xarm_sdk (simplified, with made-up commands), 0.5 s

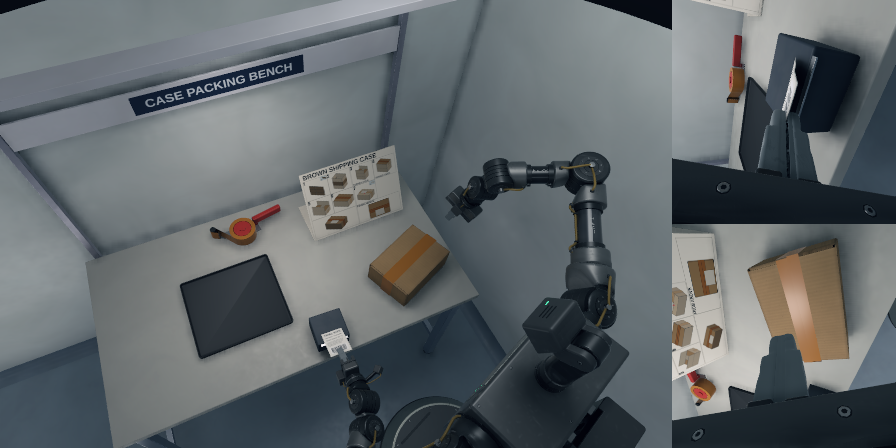R 550 -385 352, 29 8 -95, -96 0 -29, 0. L 507 165 126, 85 -34 -40, -37 15 -91, 0. Base. Camera 173 530 1649, 40 -39 -83, -68 -73 2
right.set_servo_cartesian([550.5, -384.8, 351.6, -163.0, 4.2, -88.4])
right.set_gripper_position(0)
left.set_servo_cartesian([506.7, 165.0, 125.7, -113.9, 0.1, -112.2])
left.set_gripper_position(1)
base.move(0.0, 0.0, 0.0)

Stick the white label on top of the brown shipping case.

right.set_servo_cartesian([577.1, -399.6, 330.4, -167.0, 7.9, -87.7])
right.set_gripper_position(1)
left.set_servo_cartesian([497.6, 93.7, 170.4, -118.7, 0.9, -123.4])
left.set_gripper_position(0)
base.move(0.1, 0.0, 0.0)
